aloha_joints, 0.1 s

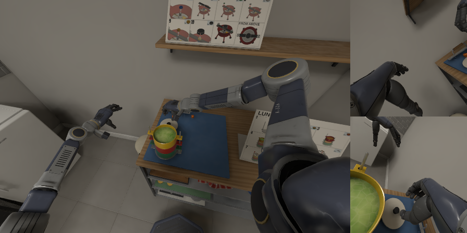R joints 36 99 -129 81 70 -5 38, 619 -144 1018, 20 9 -97, 80 56 22, 39, tips 15 20 124, 20 74 126, 4 74 126, -13 74 121, -27 76 110. L joints 39 47 -63 63 92 -24 -54, 698 148 1017, 50 -32 -80, -68 43 -60, 96, tips 15 12 123, 21 -106 124, 4 -106 125, -13 -107 122, -28 -104 102. Torso joints 701. Base. Camera 112 -24 1563, 66 -20 -73, -29 -96 0
[0.687, 0.817, -1.108, 1.093, 1.607, -0.424, -0.948, 1.00, 0.015, 0.012, 0.123, 0.021, -0.106, 0.124, 0.004, -0.106, 0.125, -0.013, -0.107, 0.122, -0.028, -0.104, 0.102, 0.622, 1.725, -2.256, 1.413, 1.219, -0.085, 0.655, 0.41, 0.015, 0.020, 0.124, 0.020, 0.074, 0.126, 0.004, 0.074, 0.126, -0.013, 0.074, 0.121, -0.027, 0.076, 0.110, 0.701, 0.000, 0.000, 0.000]

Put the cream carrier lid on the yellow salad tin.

[0.687, 0.818, -1.109, 1.094, 1.606, -0.423, -0.945, 1.00, 0.015, 0.012, 0.123, 0.021, -0.106, 0.124, 0.004, -0.106, 0.125, -0.013, -0.107, 0.122, -0.028, -0.104, 0.102, 0.469, 1.812, -2.513, 1.306, 0.999, 0.140, 1.053, 0.41, 0.015, 0.020, 0.124, 0.020, 0.074, 0.126, 0.004, 0.074, 0.126, -0.013, 0.074, 0.122, -0.027, 0.076, 0.110, 0.701, 0.000, 0.000, 0.000]
